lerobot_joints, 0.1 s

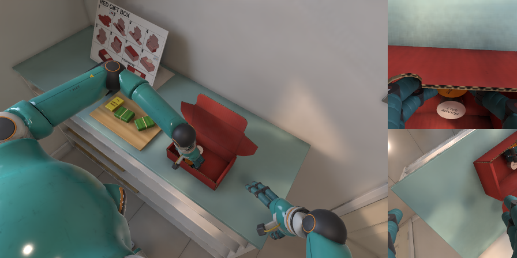R joints 106 112 -86 119 119 -63 -44, 422 -343 988, 20 36 -91, 34 85 41, 126, tips 0 -75 145, 12 74 147, -12 74 147. L joints 105 30 -83 100 74 -82 10, 457 -39 845, 21 2 -98, -9 100 0, 35, tips 0 27 145, 12 -26 147, -12 -26 146. Torso joints 432. Base. Camera 129 -282 1645, 46 34 -82, 67 -74 7
{"right_j1.pos": 105.9, "right_j2.pos": 112.1, "right_j3.pos": -86.4, "right_j4.pos": 118.5, "right_j5.pos": 119.3, "right_j6.pos": -62.7, "right_j7.pos": -43.6, "right_grip.pos": 100, "right_thumb_x.pos": 0.0, "right_thumb_y.pos": -74.9, "right_thumb_z.pos": 145.4, "right_index_x.pos": 11.5, "right_index_y.pos": 73.9, "right_index_z.pos": 146.9, "right_middle_x.pos": -11.5, "right_middle_y.pos": 73.7, "right_middle_z.pos": 146.8, "left_j1.pos": 104.8, "left_j2.pos": 29.9, "left_j3.pos": -83.0, "left_j4.pos": 99.8, "left_j5.pos": 74.3, "left_j6.pos": -82.2, "left_j7.pos": 9.7, "left_grip.pos": 28, "left_thumb_x.pos": 0.0, "left_thumb_y.pos": 26.7, "left_thumb_z.pos": 145.2, "left_index_x.pos": 11.5, "left_index_y.pos": -25.9, "left_index_z.pos": 146.6, "left_middle_x.pos": -11.5, "left_middle_y.pos": -25.6, "left_middle_z.pos": 146.4, "t1.pos": 432.2, "forward.pos": 0.0, "left.pos": 0.0, "turn_left.pos": 0.0}

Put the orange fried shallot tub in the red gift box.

{"right_j1.pos": 105.9, "right_j2.pos": 112.1, "right_j3.pos": -86.4, "right_j4.pos": 118.5, "right_j5.pos": 119.3, "right_j6.pos": -62.7, "right_j7.pos": -43.6, "right_grip.pos": 100, "right_thumb_x.pos": 0.0, "right_thumb_y.pos": -74.9, "right_thumb_z.pos": 146.0, "right_index_x.pos": 11.5, "right_index_y.pos": 74.3, "right_index_z.pos": 146.7, "right_middle_x.pos": -11.5, "right_middle_y.pos": 74.1, "right_middle_z.pos": 146.6, "left_j1.pos": 104.8, "left_j2.pos": 29.9, "left_j3.pos": -83.0, "left_j4.pos": 99.8, "left_j5.pos": 74.3, "left_j6.pos": -82.2, "left_j7.pos": 9.7, "left_grip.pos": 17, "left_thumb_x.pos": 0.0, "left_thumb_y.pos": 25.9, "left_thumb_z.pos": 144.8, "left_index_x.pos": 11.5, "left_index_y.pos": -25.4, "left_index_z.pos": 146.1, "left_middle_x.pos": -11.5, "left_middle_y.pos": -25.1, "left_middle_z.pos": 146.0, "t1.pos": 432.2, "forward.pos": 0.0, "left.pos": -0.1, "turn_left.pos": 0.0}
